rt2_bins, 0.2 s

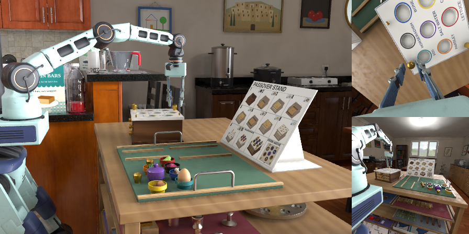R 657 249 156, 0 1 -100, -95 31 1, 36. Base. Camera 283 -1374 376, 22 96 -17, 97 -23 1

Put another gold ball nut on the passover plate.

0 120 109 138 128 128 147 188 128 128 128
